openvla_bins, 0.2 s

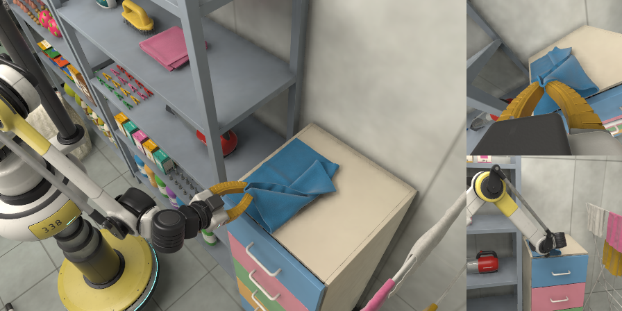R 39 91 988, 69 -28 67, 58 76 -29, 3. Camera 1927, -8 -63 -78

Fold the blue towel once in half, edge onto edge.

123 131 139 120 132 114 10
